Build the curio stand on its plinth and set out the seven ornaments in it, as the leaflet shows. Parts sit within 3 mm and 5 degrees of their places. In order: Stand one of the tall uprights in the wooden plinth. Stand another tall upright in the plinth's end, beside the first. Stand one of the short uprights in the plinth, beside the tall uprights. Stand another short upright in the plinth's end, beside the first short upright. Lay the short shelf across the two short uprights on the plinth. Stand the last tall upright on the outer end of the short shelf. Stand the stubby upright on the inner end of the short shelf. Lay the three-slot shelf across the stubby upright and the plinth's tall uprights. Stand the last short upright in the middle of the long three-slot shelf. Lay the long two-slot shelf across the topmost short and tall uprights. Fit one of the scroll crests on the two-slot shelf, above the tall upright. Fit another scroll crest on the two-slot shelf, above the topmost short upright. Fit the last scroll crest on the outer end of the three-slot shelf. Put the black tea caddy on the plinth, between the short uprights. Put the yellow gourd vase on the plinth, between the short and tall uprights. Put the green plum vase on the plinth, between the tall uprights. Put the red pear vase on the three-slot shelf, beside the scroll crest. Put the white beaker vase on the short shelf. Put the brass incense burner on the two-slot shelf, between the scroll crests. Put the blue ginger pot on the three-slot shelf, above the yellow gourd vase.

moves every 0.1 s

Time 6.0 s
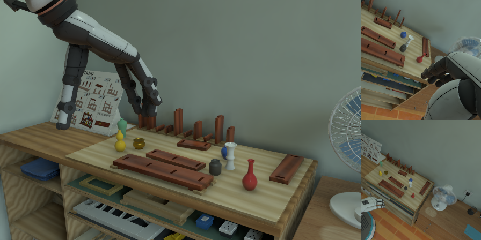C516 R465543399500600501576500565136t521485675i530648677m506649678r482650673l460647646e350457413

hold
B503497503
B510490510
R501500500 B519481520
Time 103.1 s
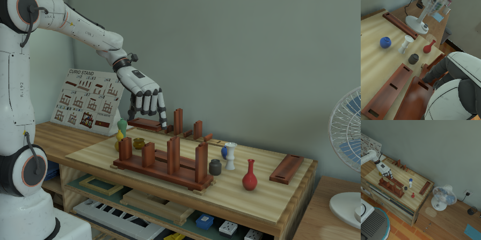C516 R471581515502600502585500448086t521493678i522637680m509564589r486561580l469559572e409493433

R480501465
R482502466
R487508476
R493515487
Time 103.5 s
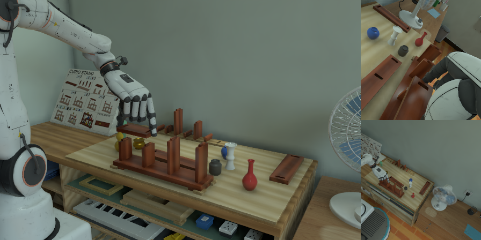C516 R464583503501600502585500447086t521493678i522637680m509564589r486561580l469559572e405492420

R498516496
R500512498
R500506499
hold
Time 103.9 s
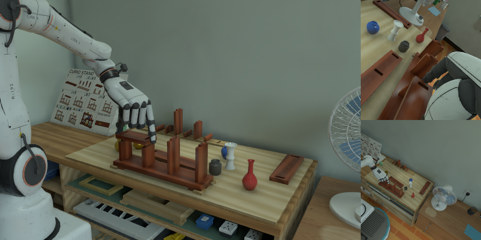C516 R464588503501600501585500447086t521493678i522637680m509564589r486561580l469559572e405492421

Ri501467503
R500499499
R500500499
R501502500499500500500
R501503502498501500500
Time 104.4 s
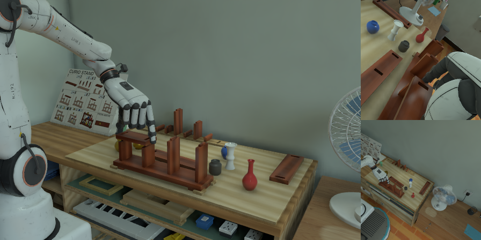C516 R464588503501600500585499447086t521493678i522637680m509564589r486561580l469559572e405492421

R501503502
R501501500499500500500
R501501499
R500502499
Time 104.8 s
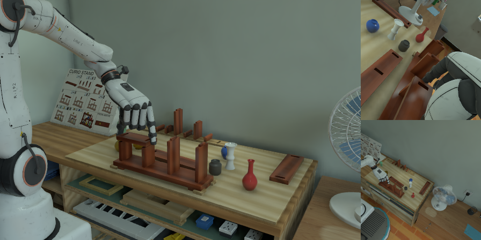C516 R464589503501600499585499447086t521493678i522637680m509564589r486561580l469559572e406492424

R500503499
R500503499
R500502499
R500502499
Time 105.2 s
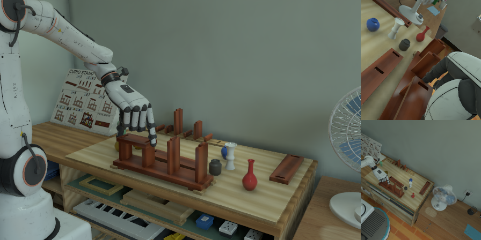C516 R464591503501600499585499447086t521493678i522637680m509564589r486561580l469559572e406492424

R500502499
R500503499
R500504499
R501505499
hold
R500505498
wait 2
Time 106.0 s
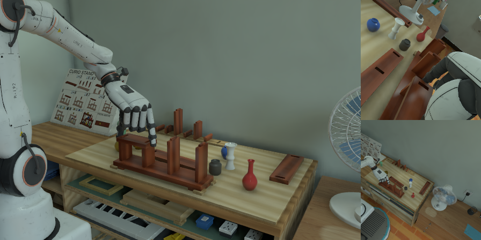C516 R464591503501600499585499447086t521492677i521637679m509564589r486561580l469559572e406492424

R500502498
R499501498t501525503i501475503
R499501499t500508502i500492502
Rt500499500i499500500
R500500499t500499500i500501500
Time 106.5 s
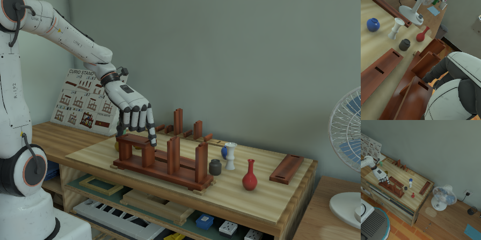C516 R464591503501600499585498447090t521490677i521639679m509564589r486561580l469559572e406492424

Rt500499500i500501500
Rt500499500i500501500
Ri500502499
Rt500499499i500502499
R500500499i500503499
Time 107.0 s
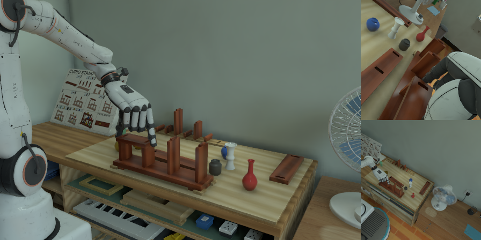C516 R464591503501600499585498447091t521488676i522638679m509564589r486561580l469559572e406492424

Rt499500500
Ri499506498
hold
Rt500501500i499506498
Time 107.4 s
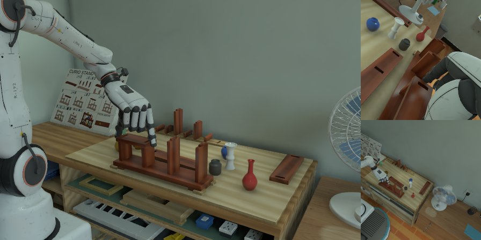C516 R464591503501600499585498447092t520488676i521640679m509564589r486561580l469559572e406492424

Ri500506498
hold
Ri500502499
Ri500501500
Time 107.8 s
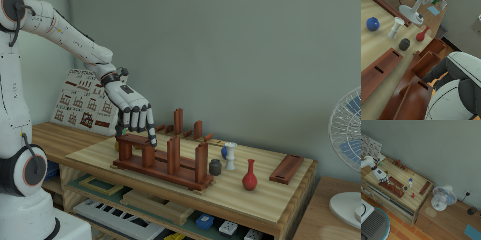C516 R464591503501600499585499447092t521489676i521640679m509564589r486561580l469559572e406492424

hold
hold
hold
hold
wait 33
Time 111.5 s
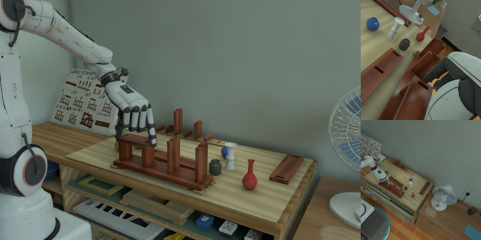C516 R464591503501600499585499447092t521488676i521641679m509564589r486561580l469559572e406492424

R500494500
R500487500
R500478500t500499500i500504499m500499504r500499502l500499502
R499472502t500501500i500502499m500499508r500500505l501496504
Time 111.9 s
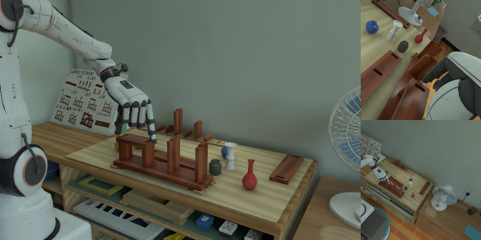C516 R464586503501600499585499447093t521488676i521641678m509563590r486561580l469559573e405492422

R499471506500497500500t501498500i501505499m500499508r500498505l500499506
R500475511500494500500t501501501i501501500m500500509r500495506l501499504
R500485515500490500500t501500500i500501500m500500508r500496506l500501505
R499494518500486500500t500503501i500497501m500500507r500499508l501498507
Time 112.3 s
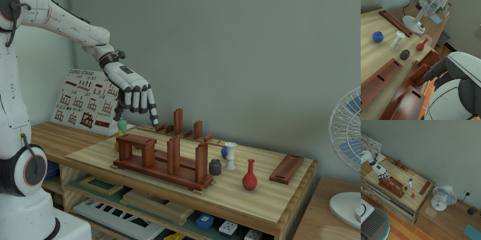C516 R464576508501600499589498454094t521488676i522645677m509562602r486556588l469557579e405492421

R498498520500484499500t500506502i500492502m500500502r500501505l501499505
R497499520501484499500t500502500i500498500m500500501r500501504l501499503
R497499520501485500500t500502500i500498500
R497498521501484500500t500501499i500498499
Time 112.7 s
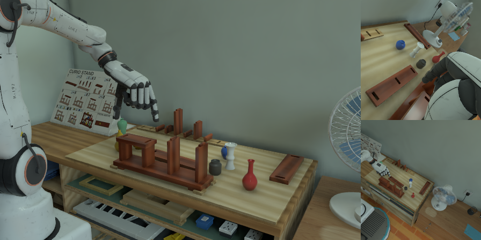C516 R463575516502600499597498476088t521492677i522640678m509562605r486557594l470555584e405492422

R498498522502484499500t500504500
R499499521502485499500i500496500
R499499521502485500500t500504500i500497500
R498499521501484500500t500503500i500495500
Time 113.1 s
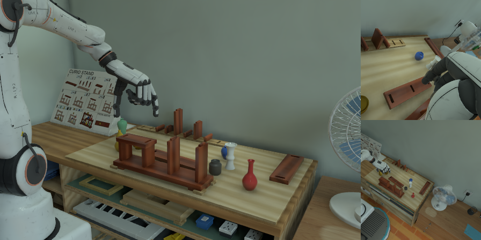C516 R462575526503600500600497500081t522496677i522635678m509562605r486557594l470555584e405492423

R498499521501484499500t500503500
R498499521502484499500t500503500i500496500
R498499520502485500500t500503500i500496500
R498499519502485500500t500505500i500495500
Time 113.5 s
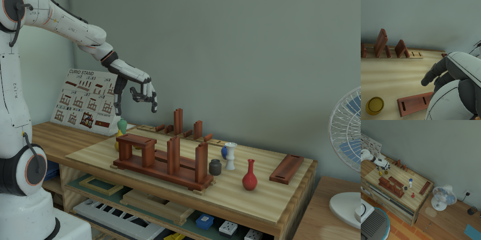C516 R461575536503600500597497523073t522501677i522629678m509562605r486557594l470555584e406492424

R499499520502484500500t500503500i500495500
R499499520502484500500t500505500i500495500
R498499521502484500500t500503500i500496500
R497498521502485499500t500505500i500495500
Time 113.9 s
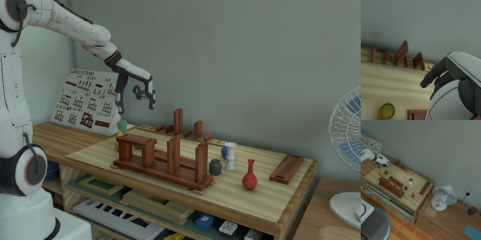C516 R460575545503600502589496546065t522506677i522623678m509562605r486557594l470555584e406492426

R497497521502485499500i499500500
R498497521501484500500t500506500i500492500m500500499r500500498l500500499
R499498521501484500500t499500500i500498500m500500501r499500500l500500501
R499498521502484500500t500504500i500496500l500500501
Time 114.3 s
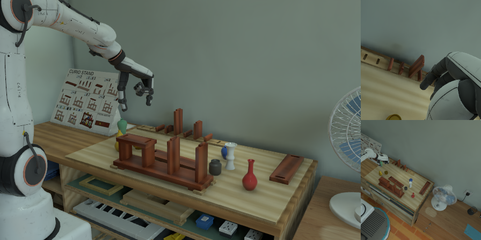C516 R459574554504600503575495565057t522511677i522617678m509562605r486557593l470555584e408493430

R498499520502485500500t500509500i500496500r500500501l500500501
R499498520502485500500t500506500i500492500m500500498r500500499l500500499
R499499517502487500500t500515499i501481498m500499495r500500496l501500496
R499498513502490500500t500501500i500498500m500499500r500499500l501500500
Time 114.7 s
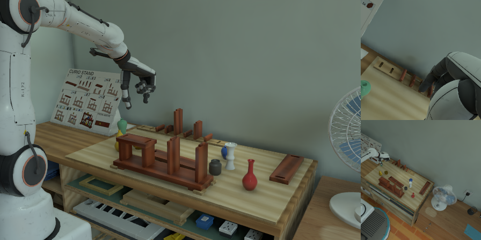C516 R459573563504600504559495581044t522519677i522608678m509562603r486557593l470555584e409493435

R499499508501493500500t500503499m500500502r500500501
R500499505501495500500l500500502
R501499502t500501500i500502500
R501499500
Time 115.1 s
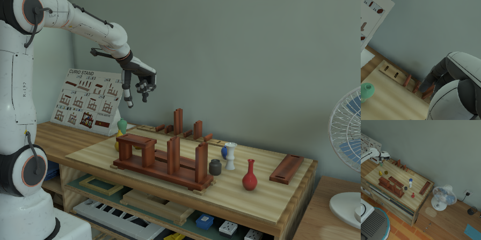C516 R458573566503600505553494585043t522522676i522611678m509562605r486557594l470555585e410494437

hold
hold
B500499500
B498490500
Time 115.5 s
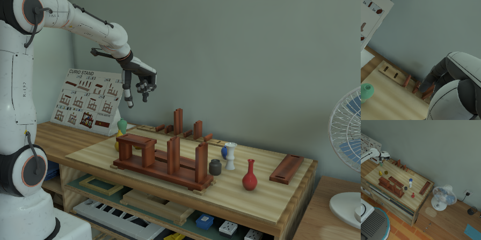C516 R459573566503600505553494585043t522522677i522611678m509562605r486557594l470555585e410494436

B494476500
B490462500
B488455500
B490458500
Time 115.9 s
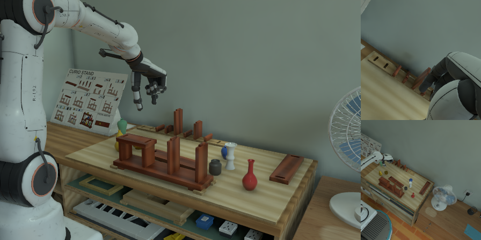C516 R471573554503600505553494585043t522522677i522611678m509562605r486557594l470555585e421494426

B493471500
B497488500
hold
hold
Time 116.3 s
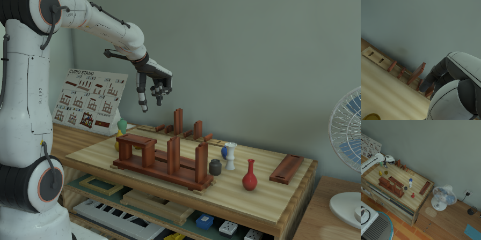C516 R474573550503600505553494585043t522522677i522611678m509562605r486557594l470555585e426494420

R499499499500500500500
hold
hold
hold
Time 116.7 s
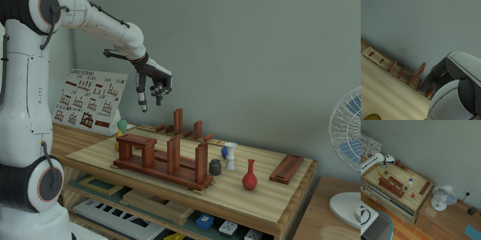C516 R474573550503600505553494585043t522522677i522611678m509562605r486557594l470555585e426494420

R503499503
R506500507
R510501513
R514501519
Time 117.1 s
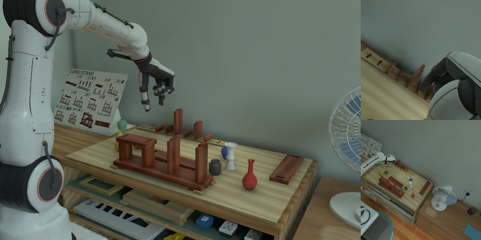C516 R477574555503600505553494585043t522522677i522611678m509562605r486557594l470555585e427495424

R518502525
R520502529
R521502531
R521502531502500499500
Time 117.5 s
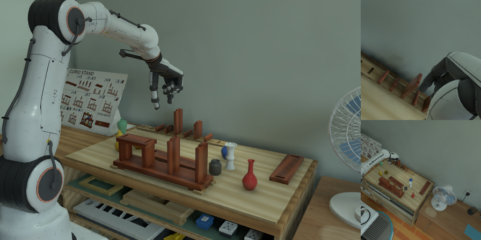C516 R486575568503600504553495585043t522522677i522611678m509562605r486557594l470555585e433499437

R520501531
R519500531
R519500531
R520503530
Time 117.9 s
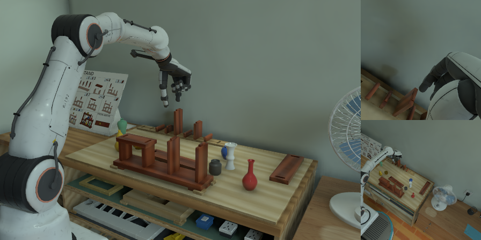C516 R494576582503600505552494585043t522522677i522611678m509562605r486557594l470555585e439508451

R516507523
R511510514
R505510506
R502508501
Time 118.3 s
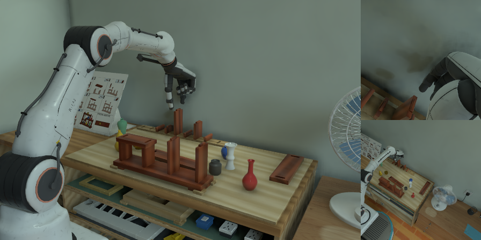C516 R498581588503600505553494585043t522522677i522611678m509562605r486557594l470555585e443514459

R500504499
hold
R500499499
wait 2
R501501499
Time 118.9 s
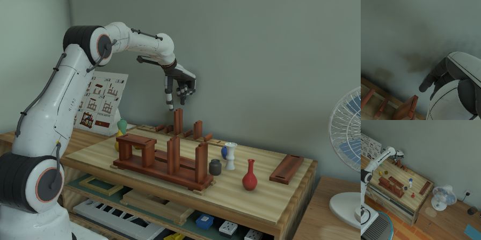C516 R498582588503600506553493585043t522522677i522611678m509562605r486557594l470555585e443514458

R502503500t500501500
R502507501
R501509501
R501510500
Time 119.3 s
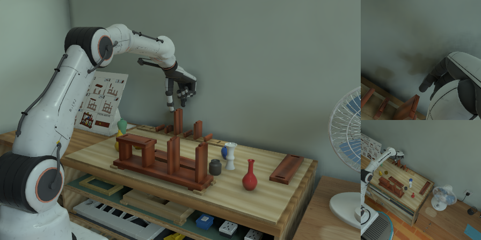C516 R499585589503600506553493585042t522523677i522611678m509562605r486557594l470555585e444515459

R501509499
R501509499
R501509499
R500507498
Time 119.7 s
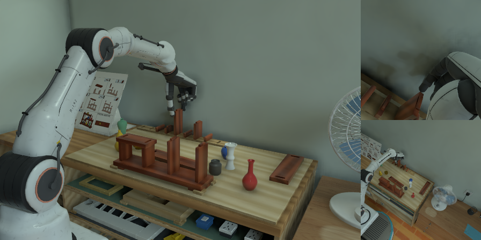C516 R499589589503600506553493585042t522523677i522611678m509562605r486557594l470555585e444516460

R500504498
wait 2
R500499499
hold
Rt500504500i500497500
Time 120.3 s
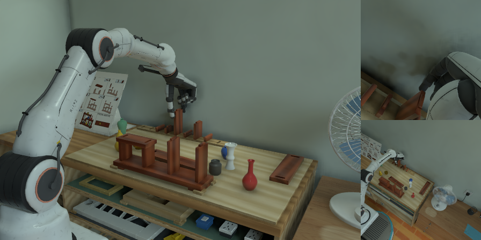C516 R499591589503600506553493585042t522523677i522611678m509562605r486557594l470555585e444516460

Rt500506500i500495500
hold
Rt500505500i500495500
Rt500504500i500495500
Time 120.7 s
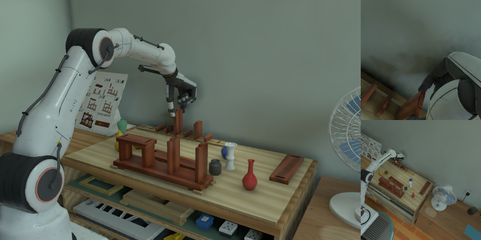C516 R499591589503600506553493585033t522529677i522605678m509562605r486557594l470555585e444516460

Rt500505500i500495500
Rt500505499i500495499
Rt501518496i502482496m500500496r500500497l501501497
Rt502529492i503470492m500499495r500500496l501501496
Rt503533491i504468491r500500496
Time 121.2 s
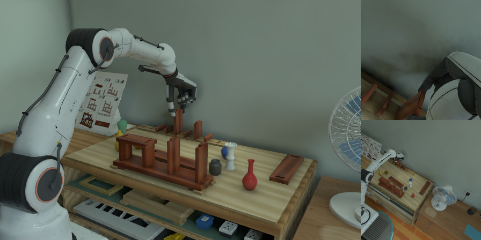C516 R499591589503600506553493585029t522532676i521603678m509561601r486557590l470556581e444516460

Rt502534491i504467491m500500495r500500496l501501496
R500498499m500500495r500500496
R501494499r500501496l500501497
R501489498m500500496r500501496l500501497
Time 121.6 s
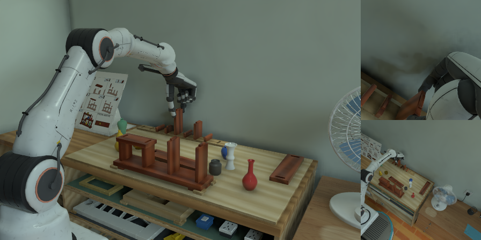C516 R499590589503600506553493585028t521532676i521602678m509561596r486558586l470558577e444516460

R500483498m500500496r500501496l500501497
R498478498
R497473496m500501496r500501496l500501497
R495471492
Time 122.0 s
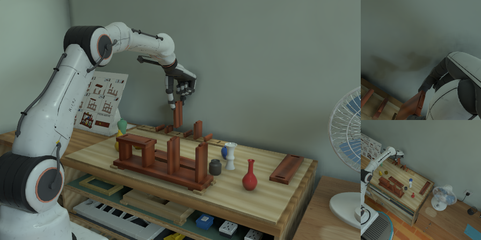C516 R498580588504600506553493585029t521532676i521602678m509562591r486559581l469559574e443514458

R491473482
R487477472m500502499r499502499l500500499
R484480465
R482484464
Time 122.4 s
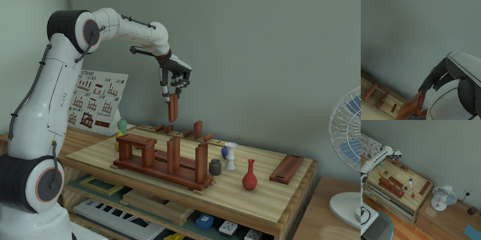C516 R492571576504600507553492585030t521532677i521602678m509564589r486560580l469559572e438505448

R481485464
R481485464
R481485464
R481485464
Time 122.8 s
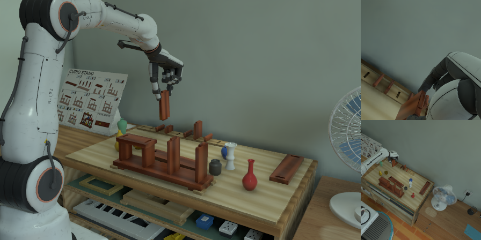C516 R484565561504600508553491585030t521532677i521602678m509564589r486560580l469559572e431497432

R482485464
R482485463
R481486463
R480487463
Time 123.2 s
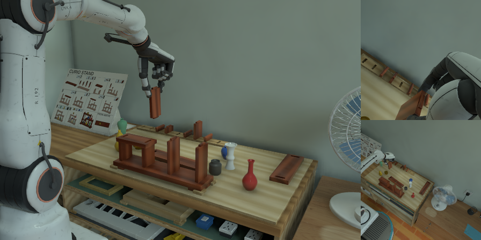C516 R476559545504600508553491585030t521532677i521602678m509564589r486560580l469559572e425493416

R480490464
R479491464
R477494464
R476496464
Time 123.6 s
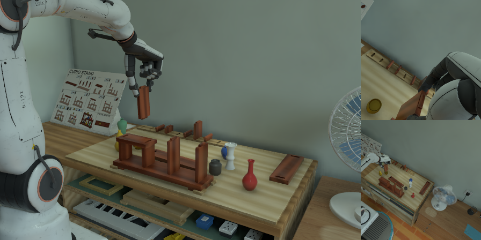C516 R466556530504600508553491585030t521532677i521602678m509564589r486560580l469559572e419492399

R476498462
R478499463
R478500463
R480502465499501501500
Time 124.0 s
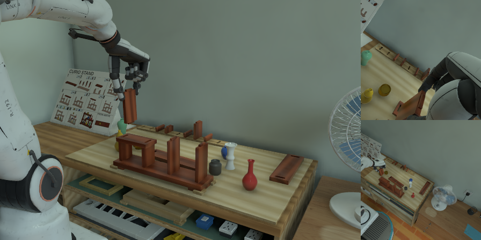C516 R456555514504600508553491584030t521532677i521602678m509564589r486560580l469559572e414496382

R486509476
R493517487
R498517495
R499512498
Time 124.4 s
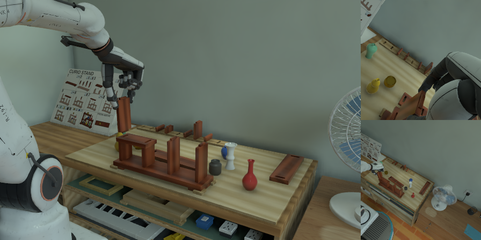C516 R454561509504600507553492584030t521532677i521602678m509564589r486560580l469559572e413498374

R500505499
R500502499499499500500
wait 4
R501499500
hold
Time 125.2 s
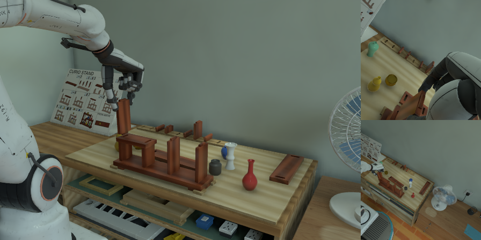C516 R453562509504600506553493585030t521532677i521602678m509564589r486560580l469559572e413498375

R501500500
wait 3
R501500500
R501502501500500501500
R501504502
